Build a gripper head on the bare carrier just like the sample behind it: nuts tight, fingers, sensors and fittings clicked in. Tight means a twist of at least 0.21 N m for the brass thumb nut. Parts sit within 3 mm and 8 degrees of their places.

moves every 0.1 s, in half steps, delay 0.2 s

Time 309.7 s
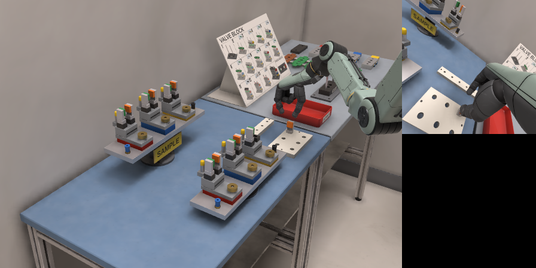C530 R580702634500600499417500556016t519532649i520581650m508552589r487548580e621654536

R501548502
R497534499
R496518497
R499506498
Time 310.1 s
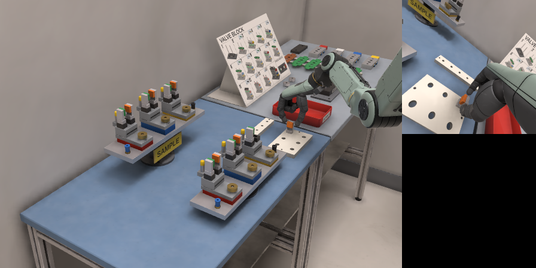C530 R583713638500600499417500555016t519532649i520581650m508552589r487548580e622651541

hold
hold
R499502498502504499500t500502500
R497504499502506499500t500506500i500497501
Rt500509500i500493501
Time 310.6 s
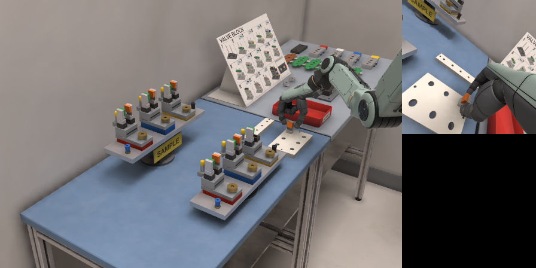C530 R583714638500600500417500555016t519532649i520581650m508552589r487548580e622651540

R500502500t500505500i501490501
Rt500505500i501494500
Rt500504499i501495499
Rt501512496i501490496m500500497r500500498
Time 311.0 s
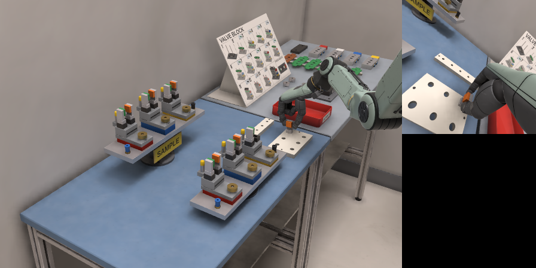C530 R583715638500600501418500558007t519538649i520576651m508552590r487548580e622652539

R500496500t502518494i502484494m500500496r500500496
R500480500t502519494i503482494
R498462496t502519494i503482494m500500496r500500496
R487444484m500500496r500500497
